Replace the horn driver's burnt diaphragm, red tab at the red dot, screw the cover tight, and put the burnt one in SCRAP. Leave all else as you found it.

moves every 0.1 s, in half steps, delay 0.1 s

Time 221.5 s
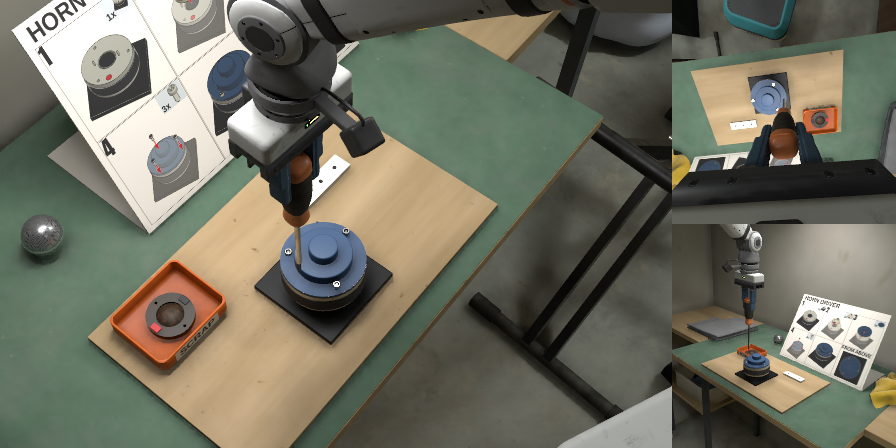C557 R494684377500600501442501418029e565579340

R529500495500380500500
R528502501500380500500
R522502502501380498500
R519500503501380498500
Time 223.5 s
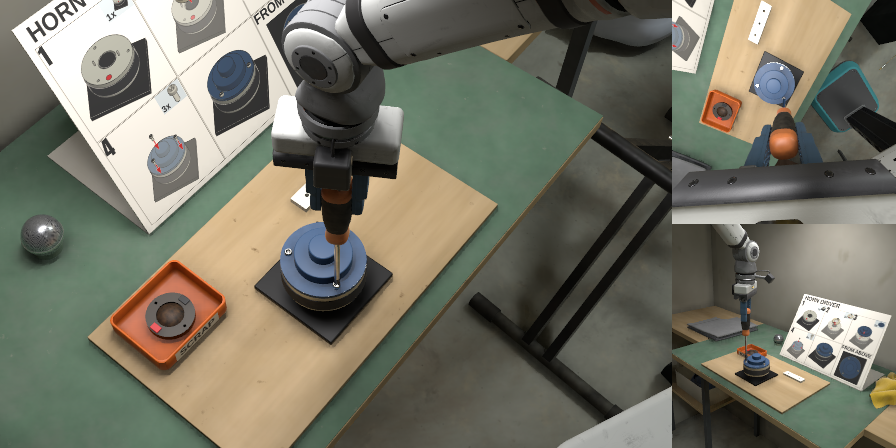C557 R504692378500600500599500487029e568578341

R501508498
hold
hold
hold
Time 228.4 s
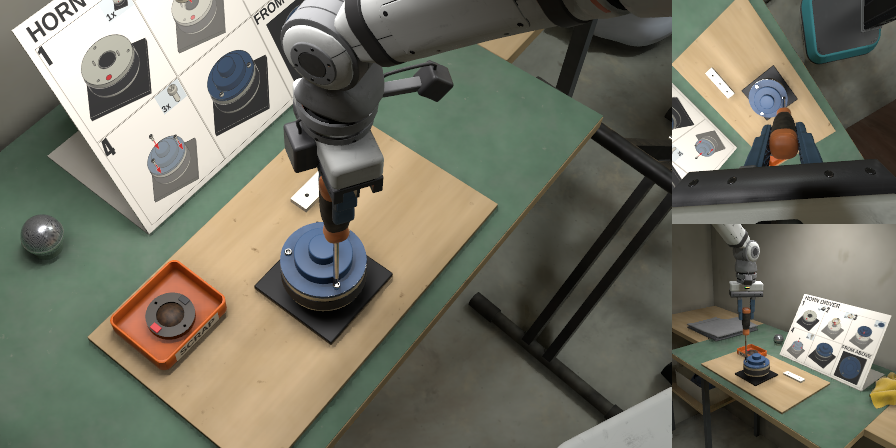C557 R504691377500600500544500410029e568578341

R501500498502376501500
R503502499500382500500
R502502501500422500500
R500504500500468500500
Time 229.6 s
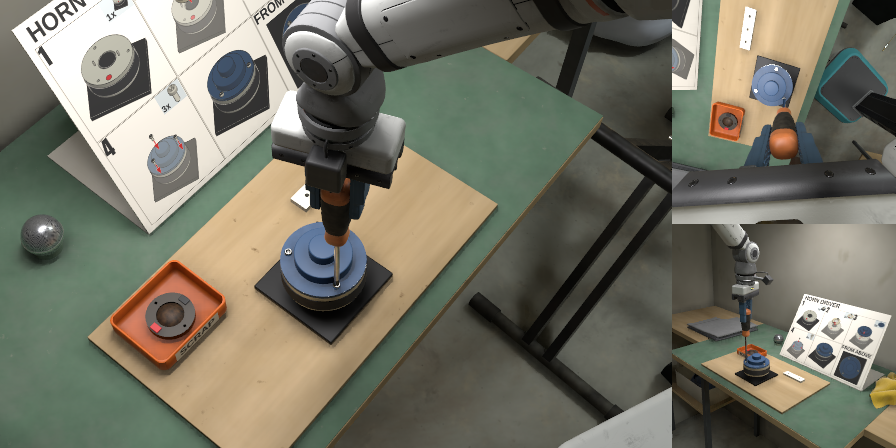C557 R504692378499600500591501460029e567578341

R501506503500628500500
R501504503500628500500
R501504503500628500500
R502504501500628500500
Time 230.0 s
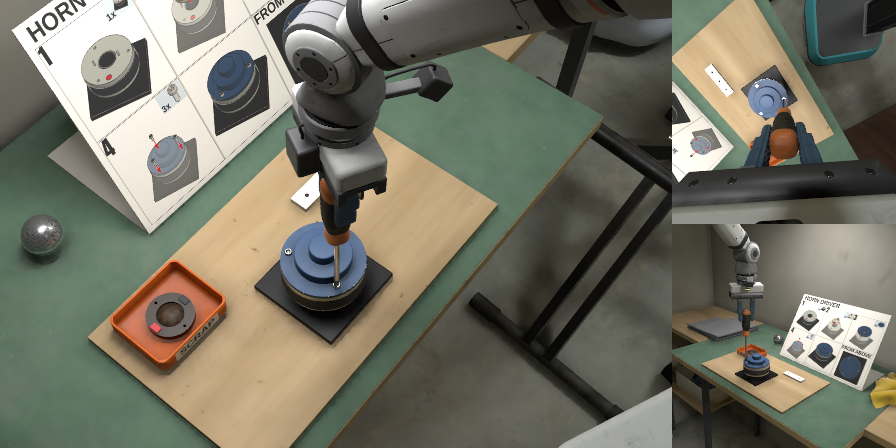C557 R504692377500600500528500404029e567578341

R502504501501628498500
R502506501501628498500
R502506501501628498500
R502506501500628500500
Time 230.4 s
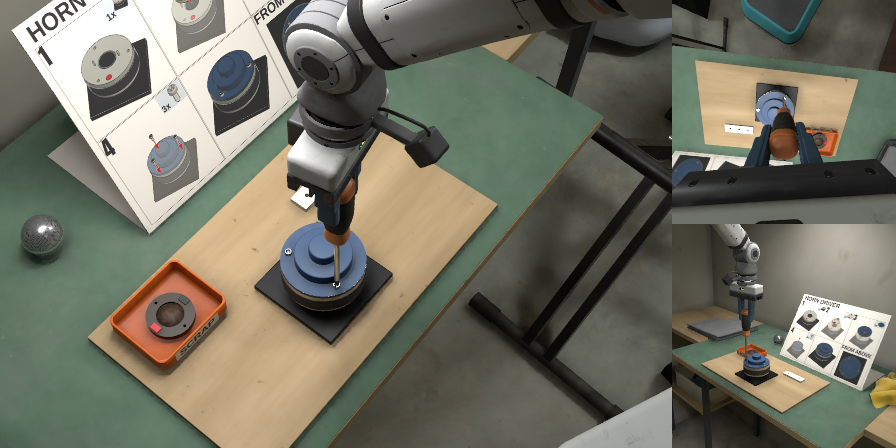C557 R503692377500600500445500417029e567578341

R503506499500628500500
R503506499501626498500
R502506501501626498500
R502506501501628498500
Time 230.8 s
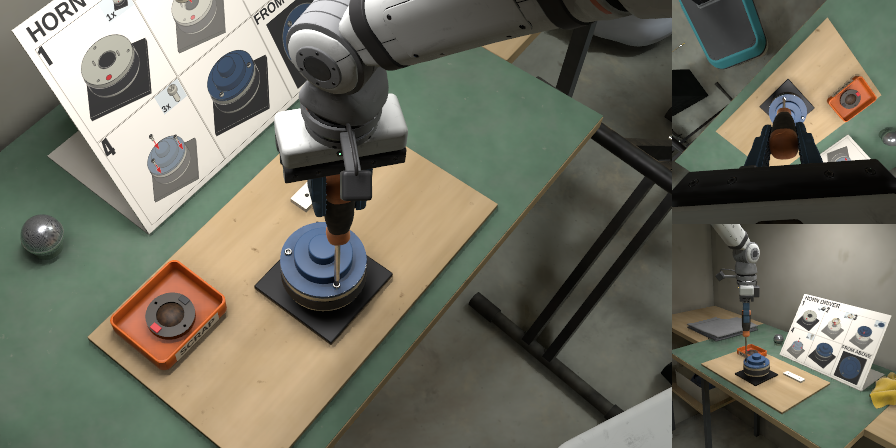C557 R503692378500600500401500488029e568578341

R502506501500628500500
R503506499501628498500
R501506498501628498500
R501506498501628498500
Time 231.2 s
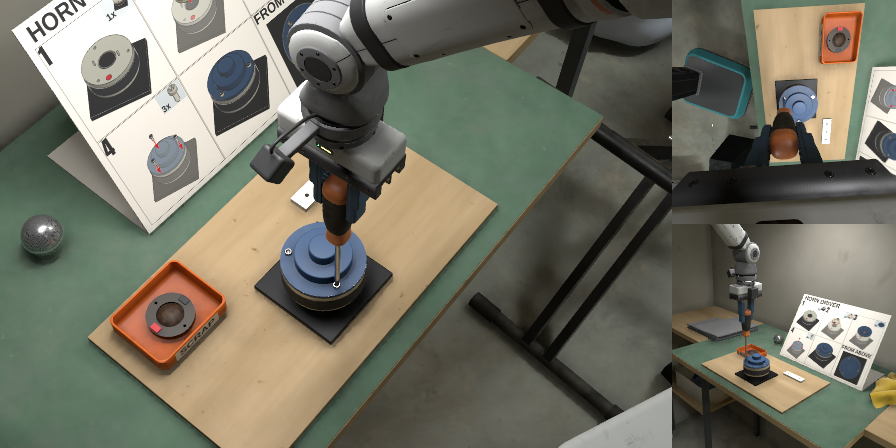C557 R503692378500600499427500568029e568578341

R501506498501628498500
R500504500500620500500
R502498501500580500500
R502490501500528500500
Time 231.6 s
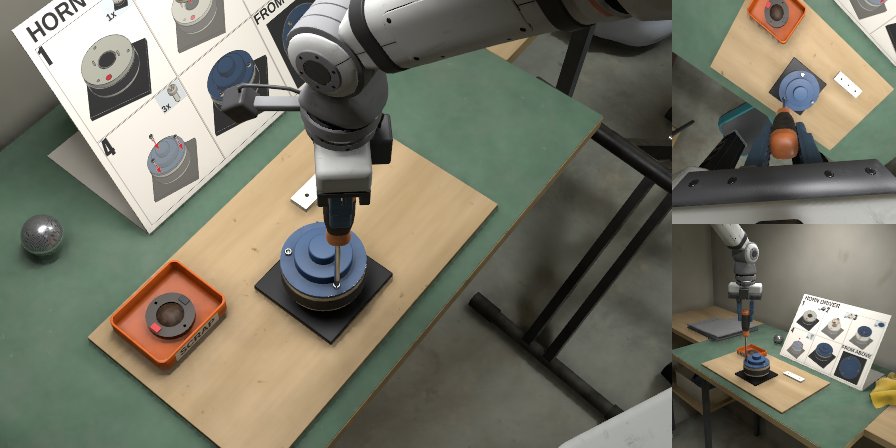C557 R503692379500600499504501600029e568578341

R502488501501460498500
R500492500501408498500
R500498500500380500500
R499500502500374500500
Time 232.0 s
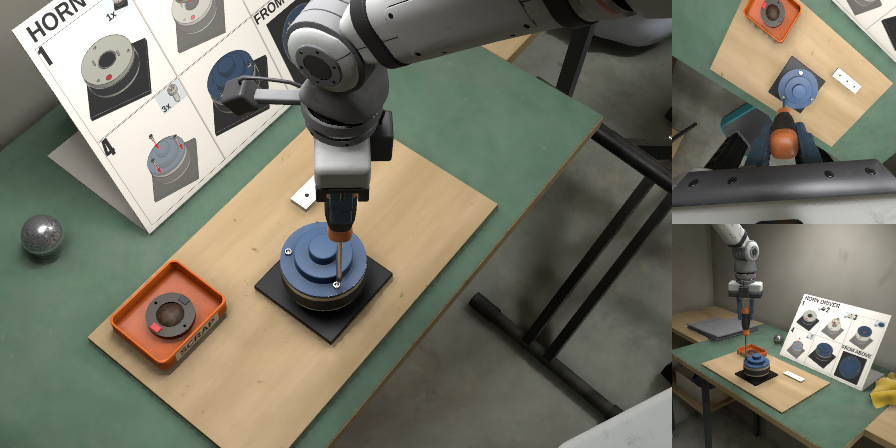C557 R504691379500600500488500599029e568578340

R499498502500374500500
R499498502500374500500
R499500502500374500500
R502500501500374500500
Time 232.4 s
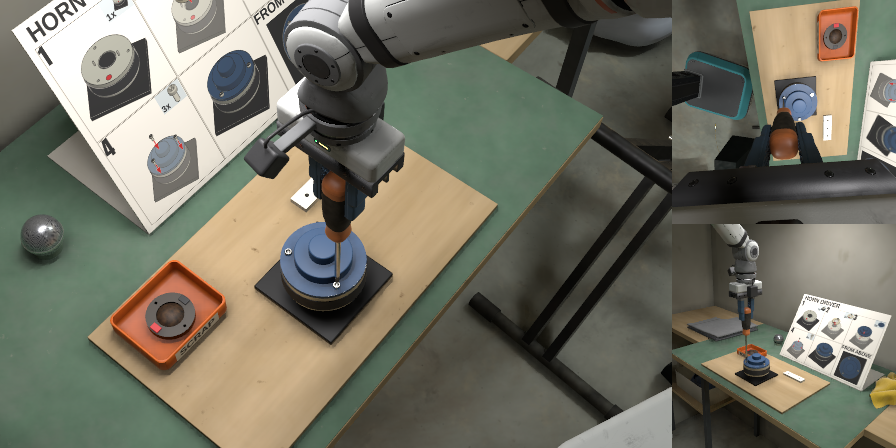C557 R503691378500600500416500555029e568578340

R500500500500376500500
R500500500498376499500
R498500499500374500500
R498500499500374500500
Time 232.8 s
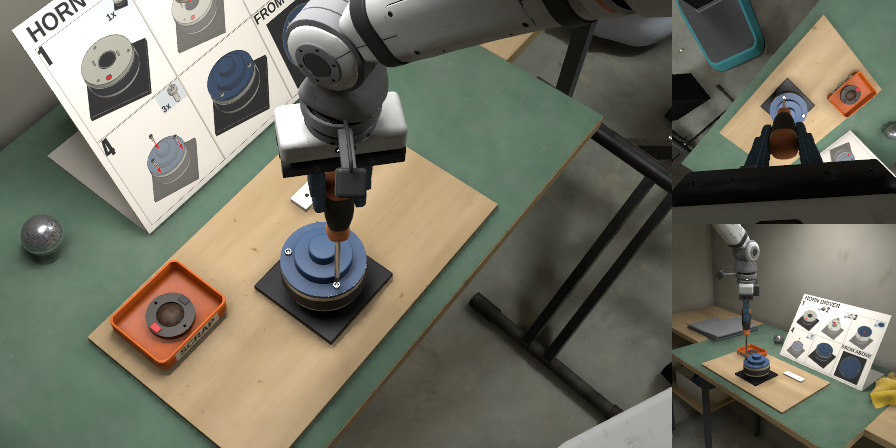C557 R503691378500600500404500472029e568578341

R499498497500374500500
R498498499500374500500
R500500500500374500500
R500500500500374500500
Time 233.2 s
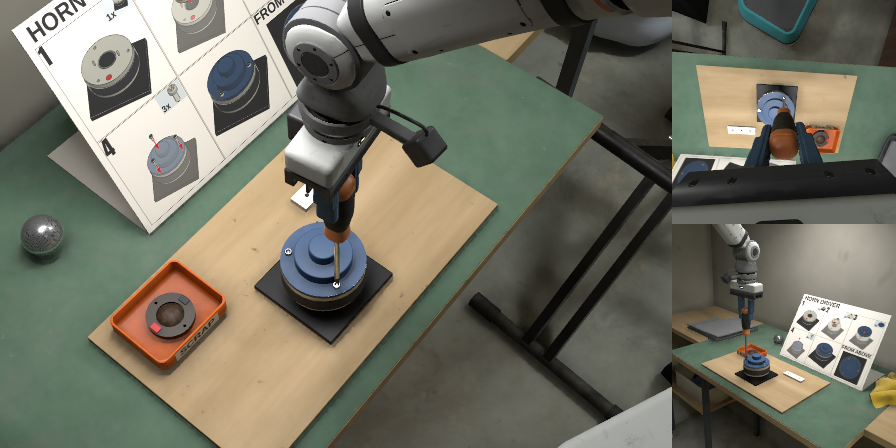C557 R503691377500600500460500409029e568578341

R501500498500374500500
R498500499500374500500
R501500498502374501500
R501500498502374501500
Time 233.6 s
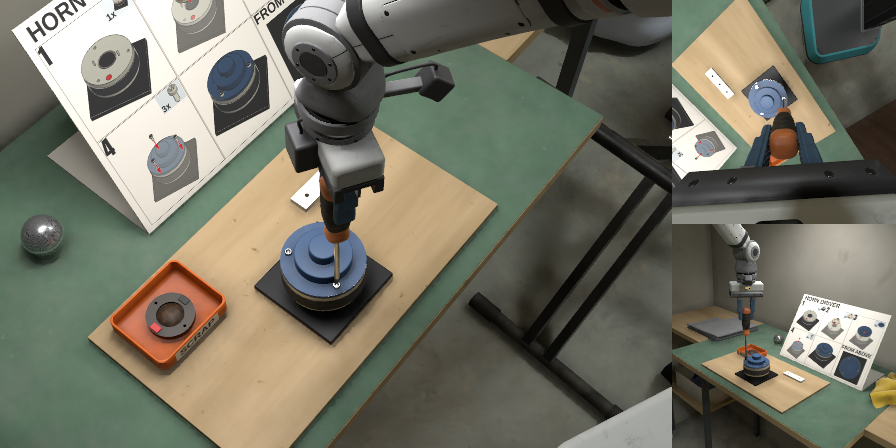C557 R504691377500600500534500406029e568578341

R503500499500374500500
R500502500500382500500
R500504500500424500500
R500506500500468500500
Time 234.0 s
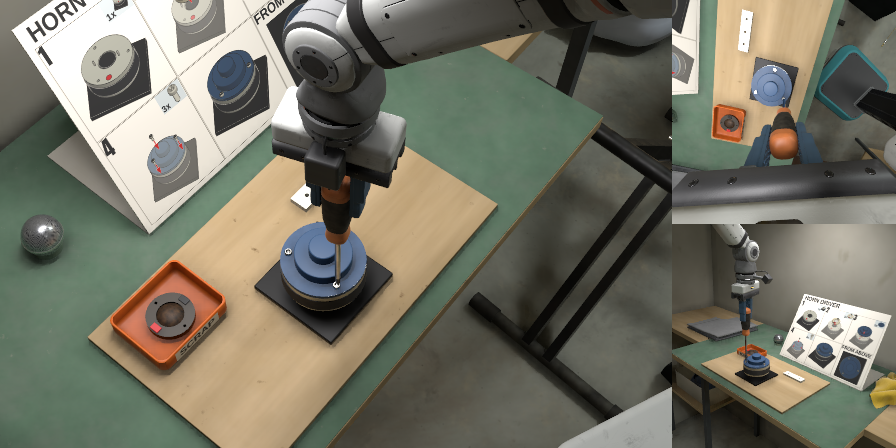C557 R504691378500600500597500474029e568578341

R501506498
R500508500
R500506500
hold
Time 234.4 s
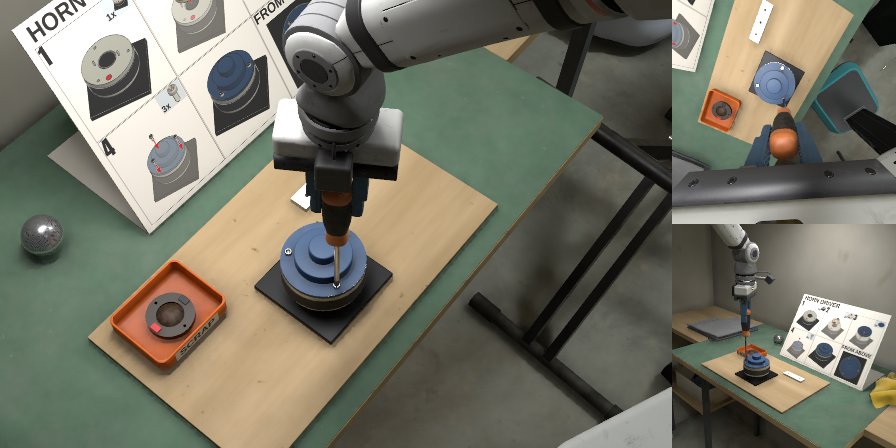C557 R504692378499600500599501488029e567578341

hold
R500506500500548500500
R500506500500596500500
R500506500500624500500
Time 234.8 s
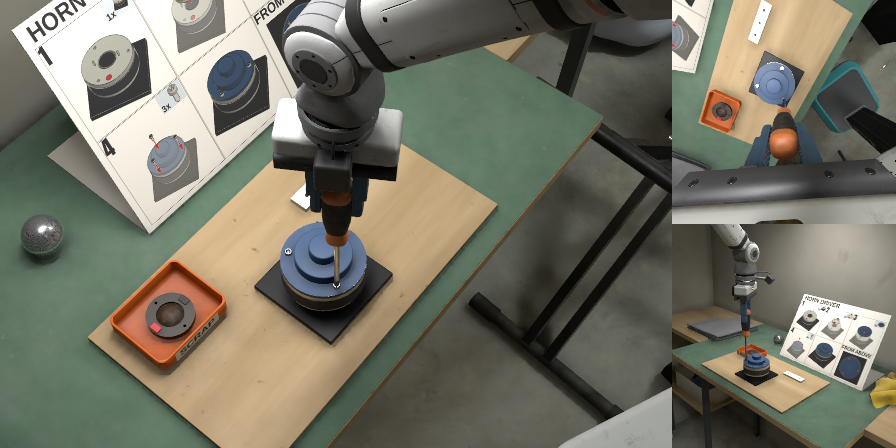C557 R504692378499600500599500487029e567578341

R500506500500628500500
R499506502500628500500
R499506502500628500500
R501506503500628500500
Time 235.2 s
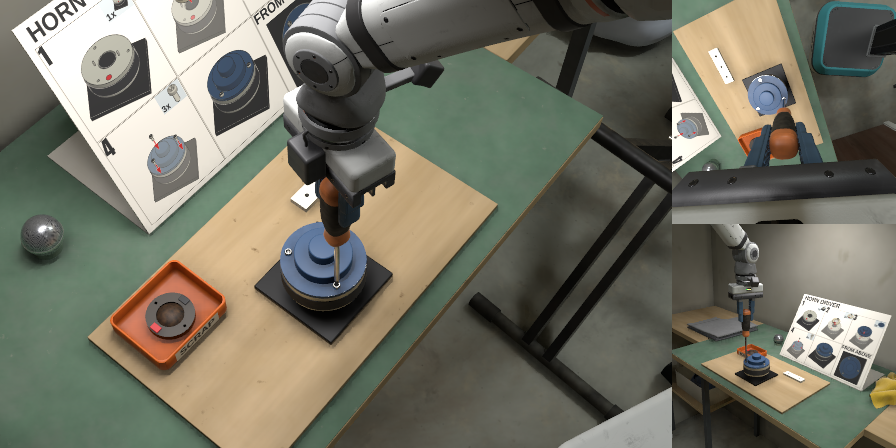C557 R504692377500600501548501412029e567578341

R502506501500628500500
R502506501500628500500
R502506501500628500500
R502506501500628500500
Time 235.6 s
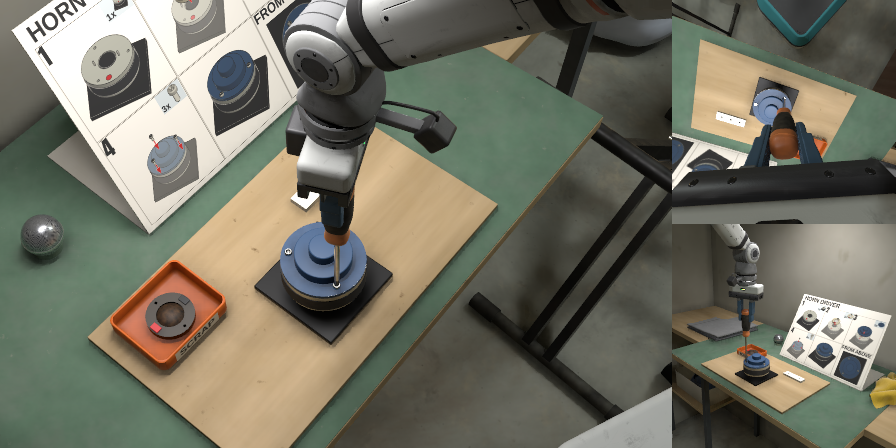C557 R503692377500600500464500407029e567578341

R502506501500628500500
R502506501500628500500
R502506501501628498500
R503506499501628498500
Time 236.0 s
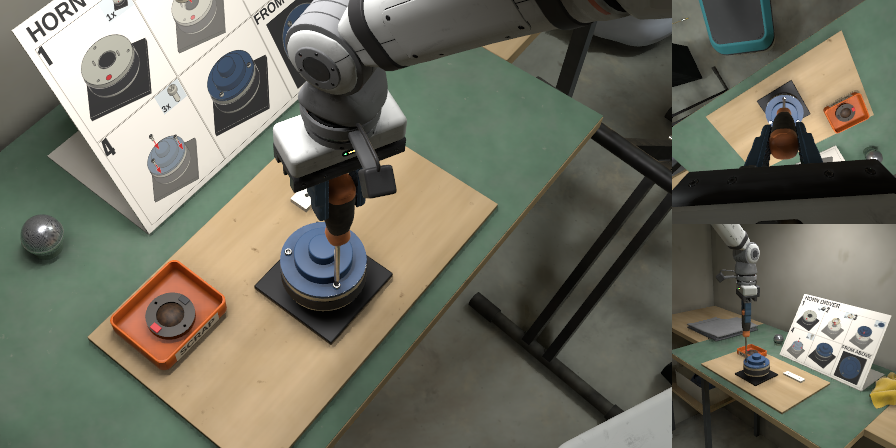C557 R503692378500600500405500467029e568578341

R503506499501626498500
R503506499500626500500
R503506499500628500500
R502506501501628498500
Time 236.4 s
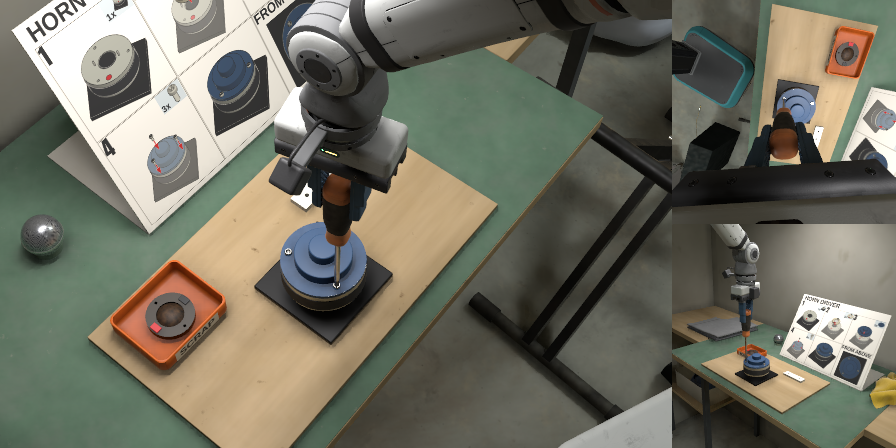C557 R503692378500600500414500551029e568578341

R500506500501628498500
R500506500501628498500
R500506500501620498500
R502498501500580500500
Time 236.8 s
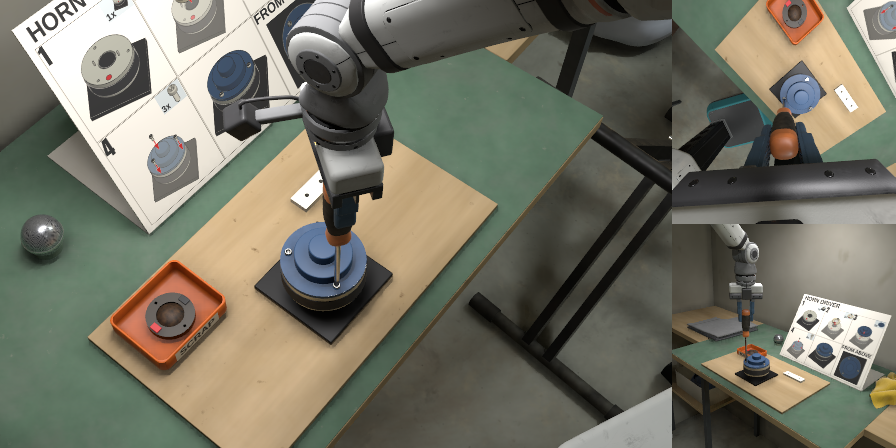C557 R503692379500600499483501599029e568578341

R502492501500528500500
R502490501501460498500
R500492500501408498500
R500496500500380500500
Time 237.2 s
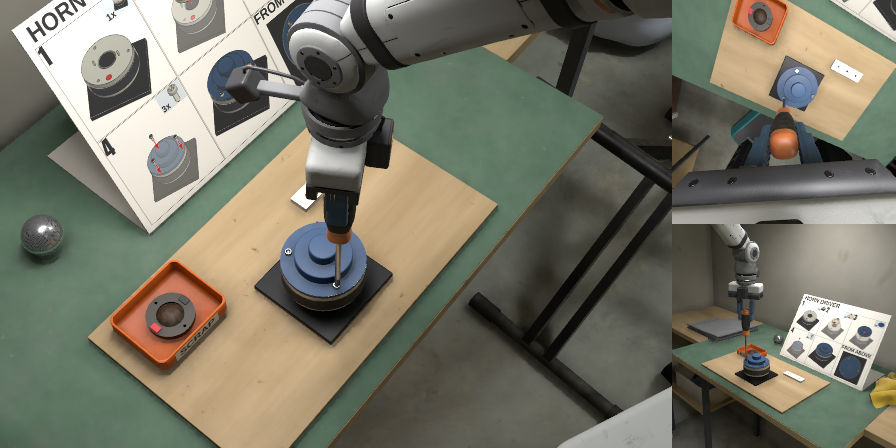C557 R504692379500600499507501600029e568578341

R500500500500374500500
R502498501500374500500
R499498502500374500500
R499498502500376500500
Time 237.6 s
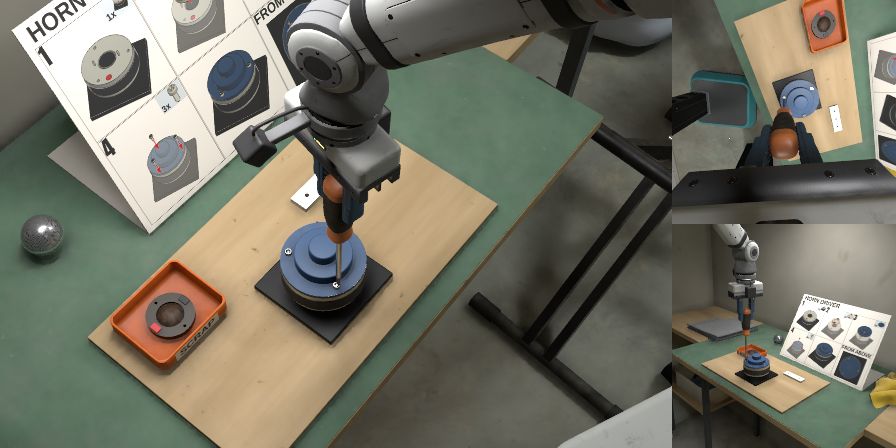C557 R503691378501600500430500571029e568578340

R499500502500376500500
R500500500500374500500
R500500500498374499500
R500500500498374499500
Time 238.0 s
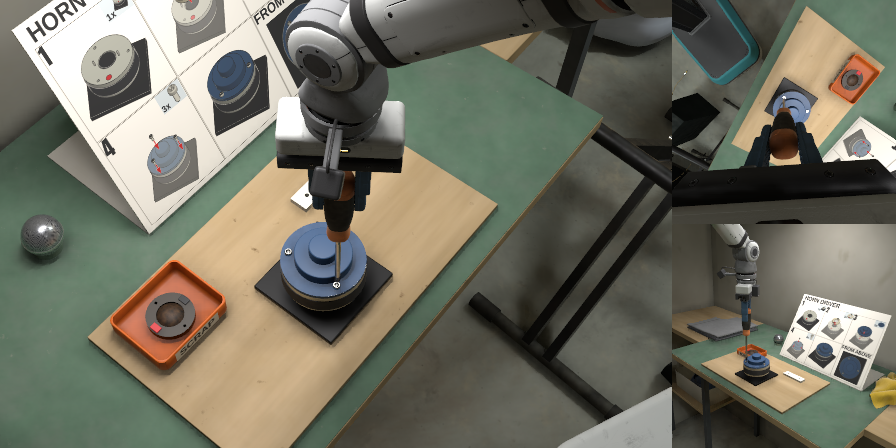C557 R503691378500600500400500493029e568578341

R498500499500374500500
R498500499500374500500
R498498499500374500500
R500498500500374500500
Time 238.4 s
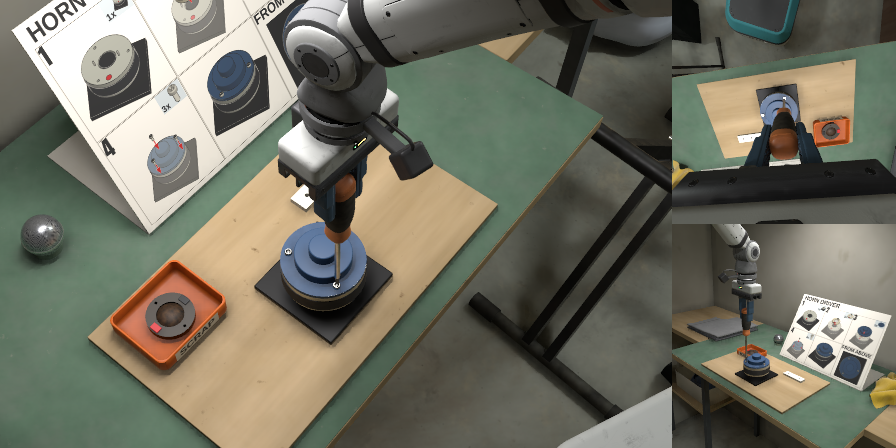C557 R503691377500600500441500419029e568578341

R500500500500374500500
R501500498500376500500
R499500497500376500500
R501500498500374500500
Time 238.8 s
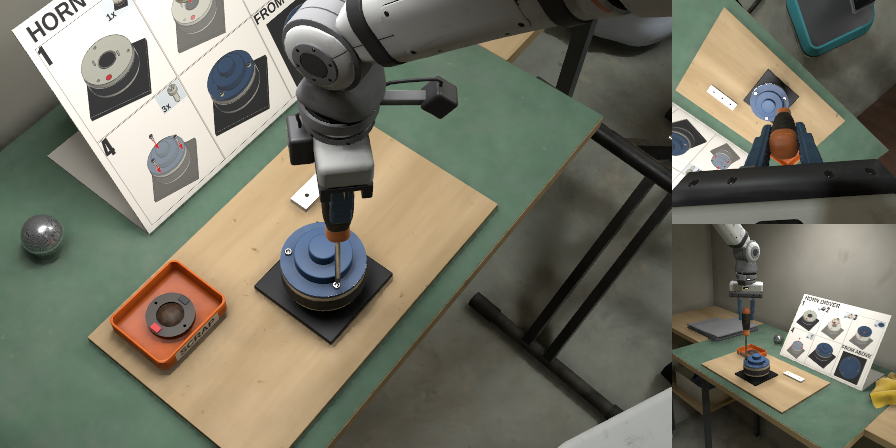C557 R504691377500600500523500403029e568578341

R501500498500374500500
R501502498500374500500
R501502498500382500500
R501504498500422500500
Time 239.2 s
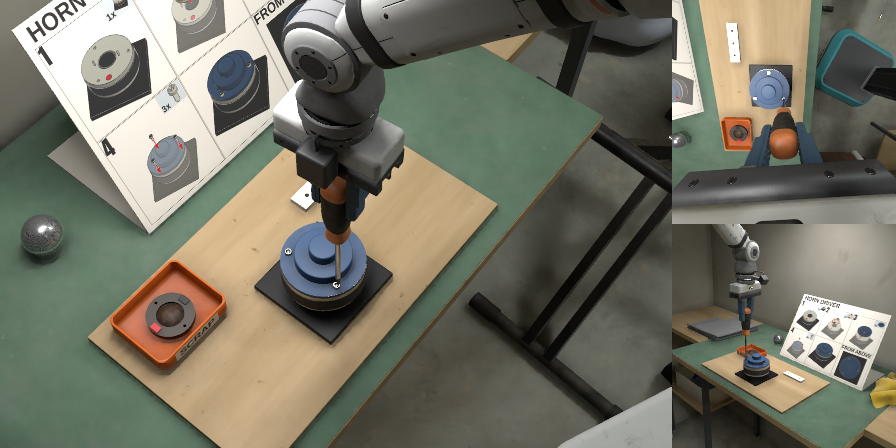C557 R505691378500600500589500455029e568578341

R500504500
R500508500499494502500
R500510500
R500506500500500500500
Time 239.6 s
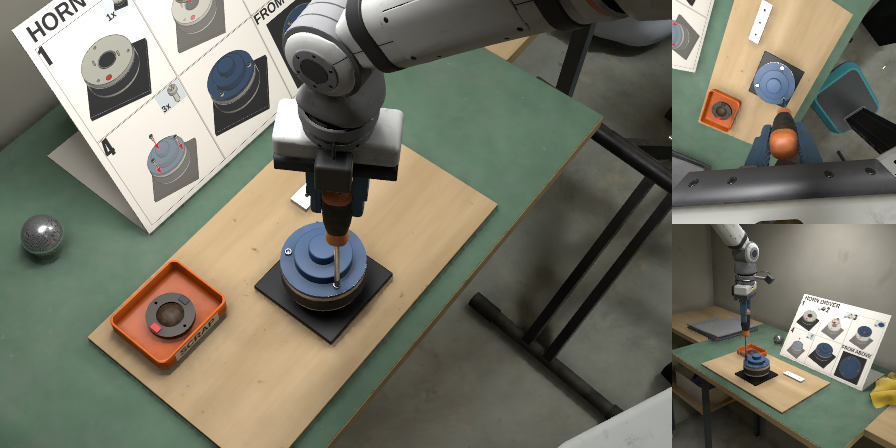C557 R504692378499600500599501488029e567578341

R500506500
hold
hold
R500506500500548500500
